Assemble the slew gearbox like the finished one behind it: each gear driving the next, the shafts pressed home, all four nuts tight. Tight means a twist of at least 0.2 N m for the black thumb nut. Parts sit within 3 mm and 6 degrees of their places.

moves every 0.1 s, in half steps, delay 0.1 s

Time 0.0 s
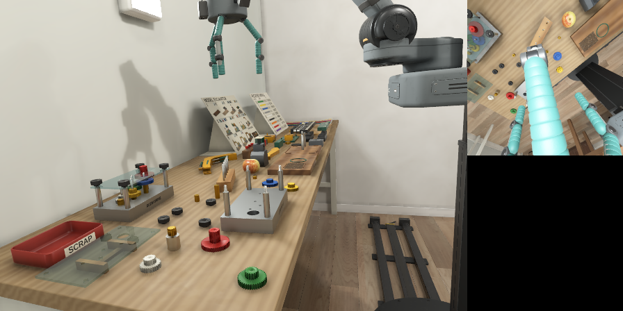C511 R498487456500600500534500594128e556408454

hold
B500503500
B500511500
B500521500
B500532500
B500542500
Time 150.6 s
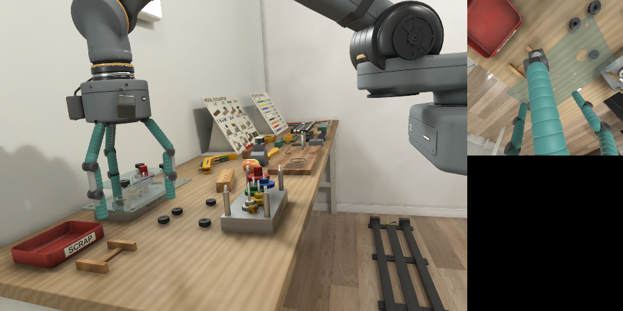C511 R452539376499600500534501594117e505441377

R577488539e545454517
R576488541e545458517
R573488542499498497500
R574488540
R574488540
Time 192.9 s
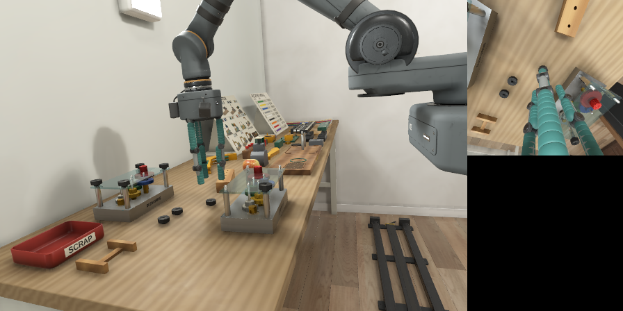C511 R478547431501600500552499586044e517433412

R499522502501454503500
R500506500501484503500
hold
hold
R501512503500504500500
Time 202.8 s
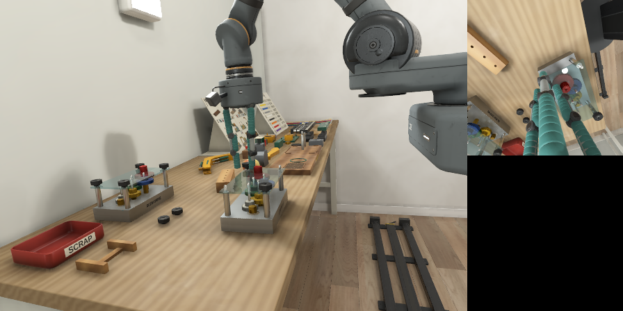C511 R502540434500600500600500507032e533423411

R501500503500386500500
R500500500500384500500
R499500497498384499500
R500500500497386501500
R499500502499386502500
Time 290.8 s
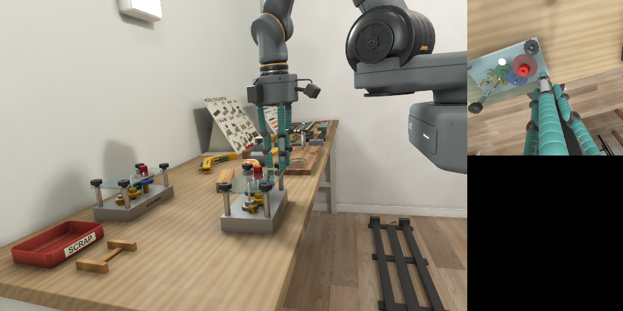C511 R521540428500600500477500597032e543418403

R500500500500388500500
R500500500498388499500
R500500500498386499500e500500504
R502500501500386500500
R501500498500394500487
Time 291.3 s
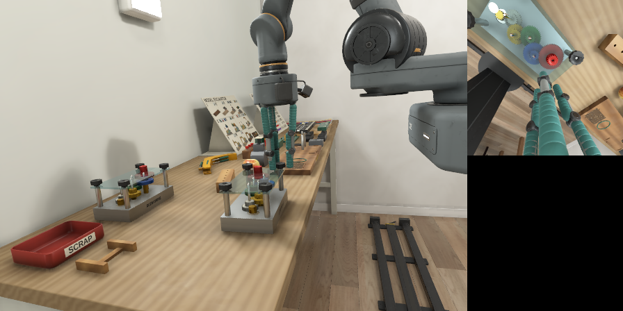C511 R521540428500600500401500513032e544418405

R500500500500436500500
R499500502499480502500
hold
R500500500500500500500
R500500500500500500492
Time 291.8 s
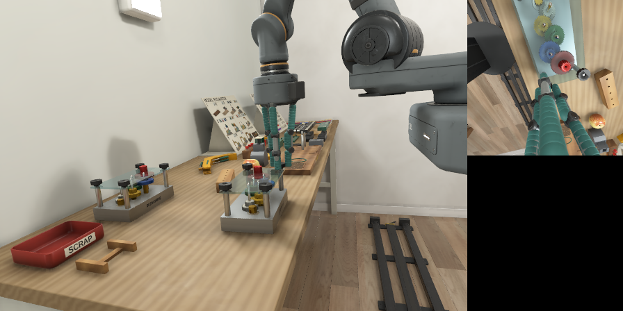C511 R521540428500600500401500484025e544417406

R500500500500508500500
R500500500500550500500
R500500500500592500500
R500500500500610500500
R500500500500614500500
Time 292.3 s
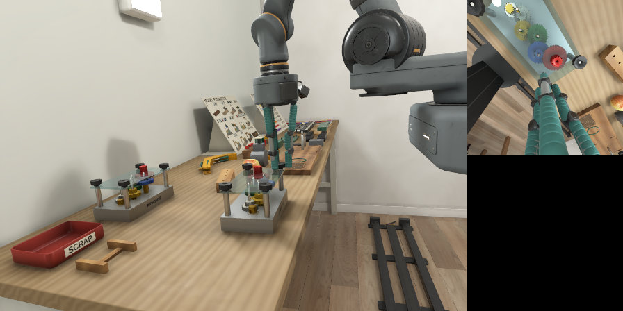C511 R521540428500600500405500531025e544417406

R500500500500614500500
R500500500500614500500
R500500500500614500500
R500500500500614500500
R500500500500612500500
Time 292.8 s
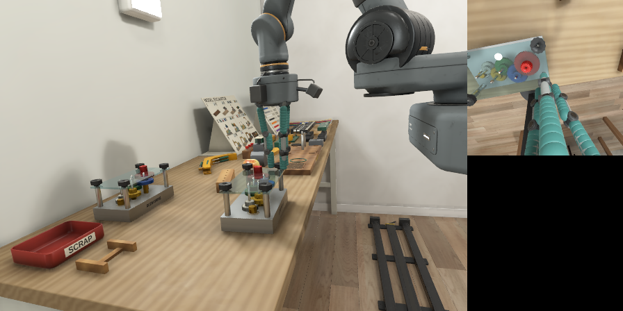C511 R521540428500600500485500599025e543418403

R500500500500612500500
R500500500500614500500
R500500500500614500500
R500500500500614500500
R500500500500614500500e499508488
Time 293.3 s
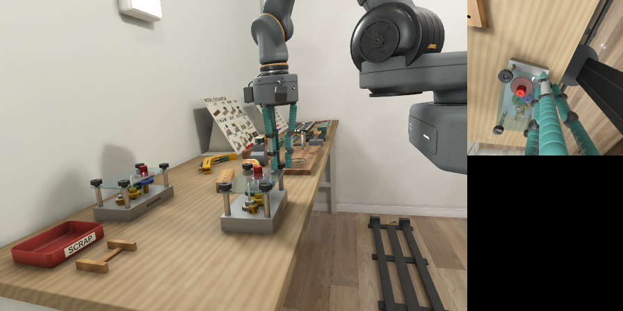C511 R521541428500600500581500559025e543420401

R500500500500614500500
R500500500500612500500
R500500500500612500500
R500500500500614500500
R500502500500614500500
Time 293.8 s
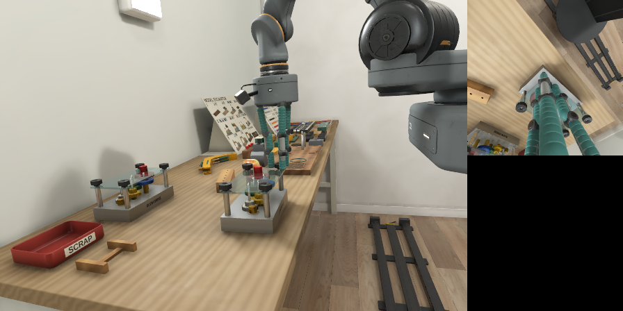C511 R521541428500600500590500456025e543421399

R500502500500614500500
R500502500500614500500
R500500500500614500500
R500502500500614500500
R500502500501612498500
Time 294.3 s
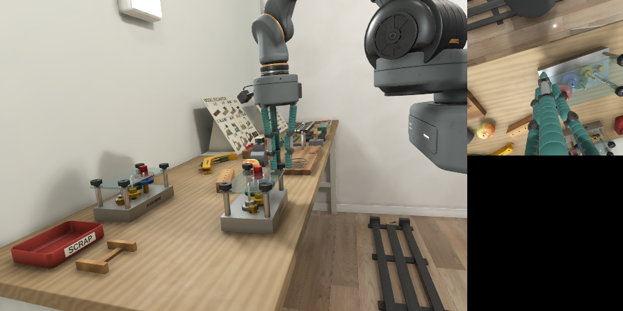C511 R521541428500600500501500400025e543422398

R500502500500612500500
R500502500500606500500
R500502500500566500500
R500500500500522500500
hold
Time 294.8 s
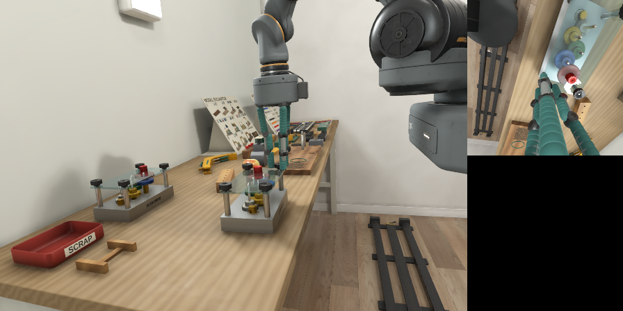C511 R521541428500600500427500432025e544423397

hold
R500500500500500500510
R500500500500500500507
hold
hold
R500500500500474500500
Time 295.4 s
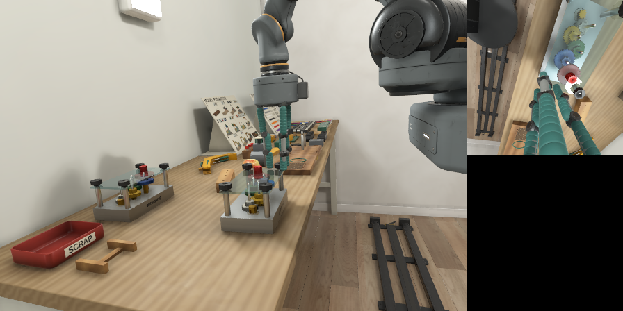C511 R521541428500600500426500432032e544423397

R500500500500428500500
R500500500500396500500
R500500500500388500500
R500500500500386500500e500502500
R500500500500386500500
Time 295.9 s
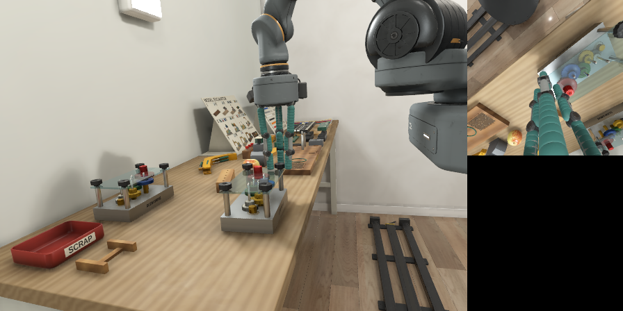C511 R521541428500600500497500400032e543422397

R500500500500388500500
R502500501500388500500
R500500500500386500500
R500500500500386500500
R500500500498388499500
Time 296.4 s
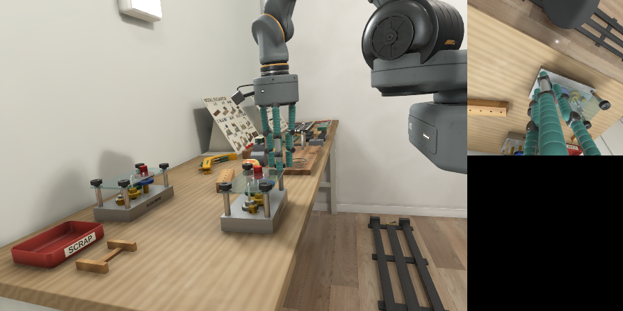C511 R521541428500600501582500443032e543421398

R500500500498388499500
R499500502500388500500
R500500500500388500500
R501500498498386499500
R500500500497388501500
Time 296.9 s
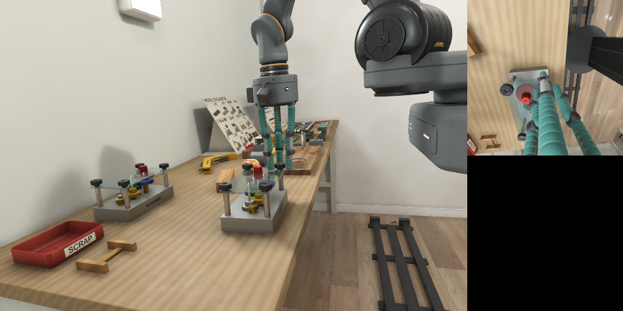C511 R521541428500600501589499545032e543420400

R499502502499388502500
R500500500500386500500
R501500498500386500500
R500500500500388500500
R499500502498388499500
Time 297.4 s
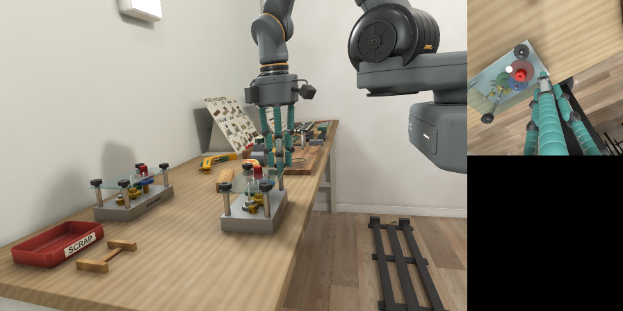C511 R521541428500600500501500600032e543419402

R500500500498388499500
R500500500500414500468e502500501
R500500500500460500500
R501500498500490500500
hold
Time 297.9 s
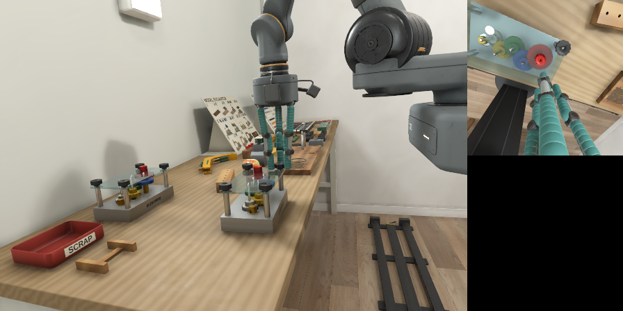C511 R521541428500600500427500568026e543418404

R500500500
hold
R500500500500524500500
R500500500500566500500
R500500500500594500500
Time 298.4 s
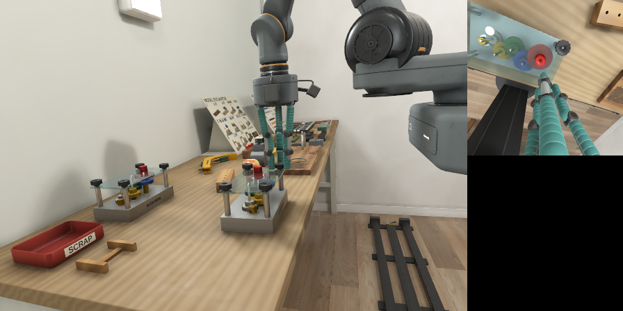C511 R521541428500600500432500573025e543418404

R500500500500602500500
R500500500500604500500
R500500500500604500500
R500500500500602500500
R500500500500602500500
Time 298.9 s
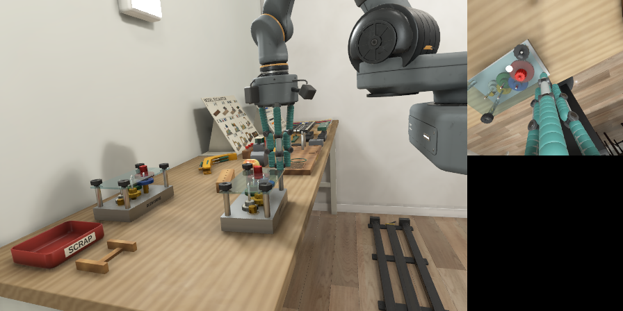C511 R521541428500600500521500598025e543419402

R500500500500604500500
R500500500500604500500
R500500500500602500500
R500500500500602500500
R500500500500604500500
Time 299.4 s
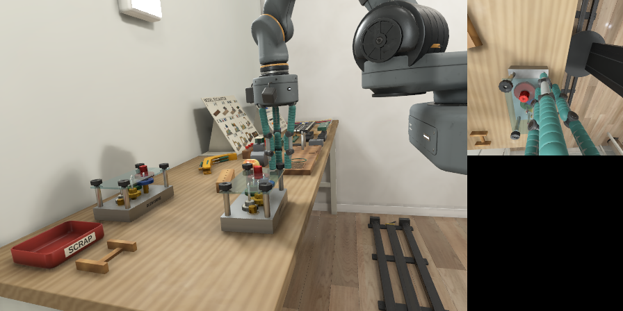C511 R521541428500600500593500537025e543420400

R500500500500604500500
R500500500500592500500
R500500500500570500500
R500500500500556500500
R500500500500552500500
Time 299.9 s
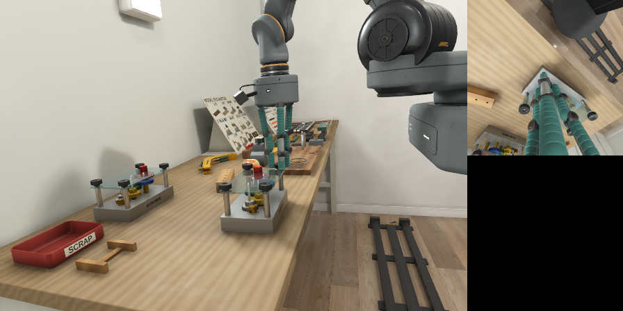C511 R521541428500600500587500452025e543421399

R500500500500552500500
R500500500500552500500
R500500500500552500500
R500500500500552500500
R500500500500546500500
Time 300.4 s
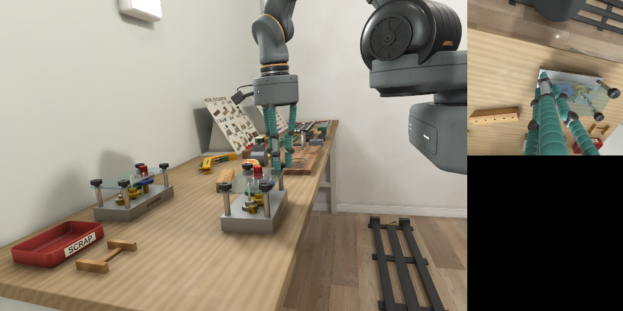C511 R521541428500600500554500416025e543422398

R500500500500532500500
R500500500500522500500
R500500500500518500500
R500500500500518500500
R500500500500518500500
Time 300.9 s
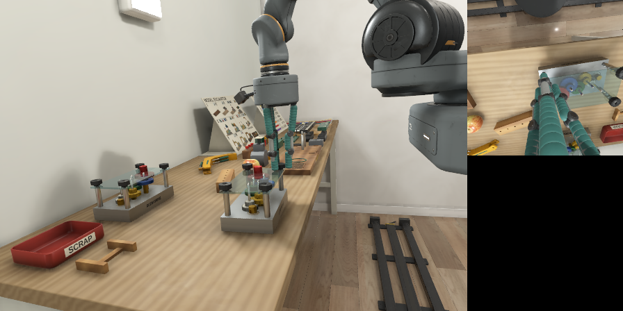C511 R521541428500600500527500404024e543422398

R500500500500518500500
R500500500498518499500
R500500500500520500500
R500500500500520500500
R500500500500494500500
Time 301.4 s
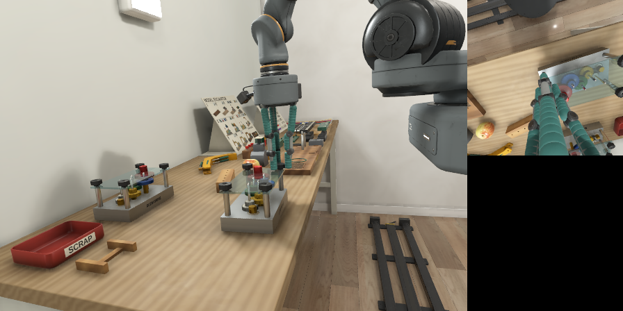C511 R521541428500600500511500401024e543422398

hold
hold
R500500500500498500500
hold
R500500500500498500510
hold
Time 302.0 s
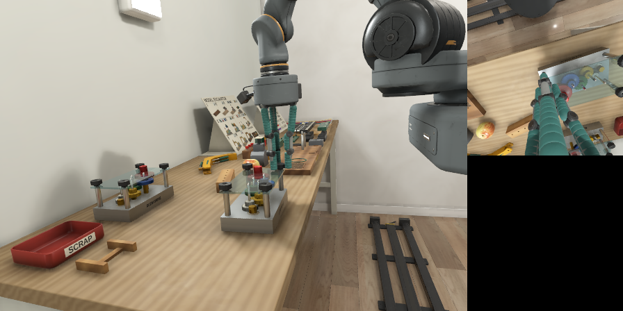C511 R521541428500600500513500401024e543422398

R500494500
R500476500
R500454500500500500526
R500426500
R500408500
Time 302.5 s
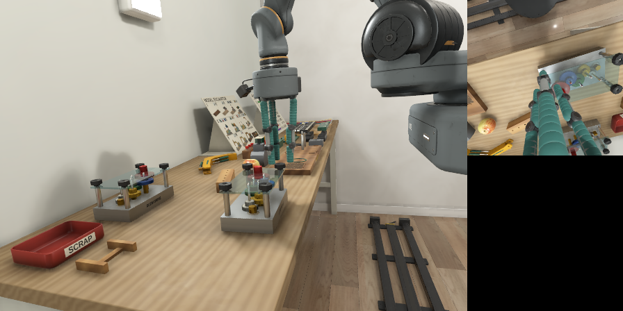C511 R521535428500600500514500401037e545420395

R500408500498500499500
R499420502
R499444502
R500466500
R500486500
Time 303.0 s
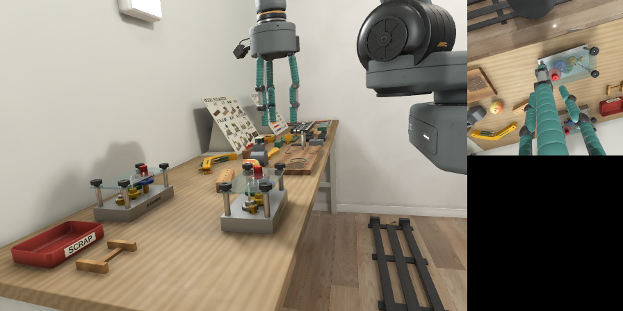C511 R521513428500600500514500401060e553415386

hold
hold
hold
hold
hold
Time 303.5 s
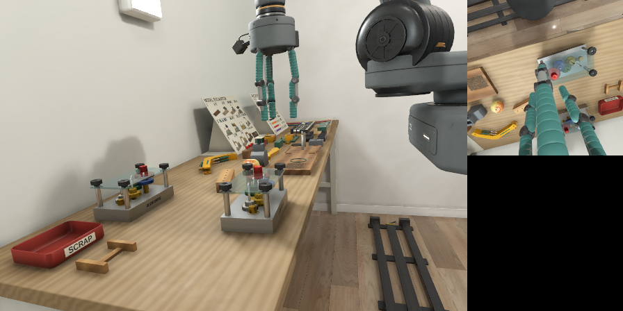C511 R521512428500600500514500401060e553415386

hold
hold
hold
hold
hold
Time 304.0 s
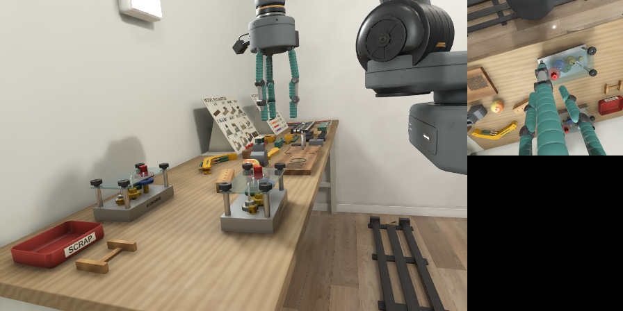C511 R521512428500600500514500401060e553415386

done
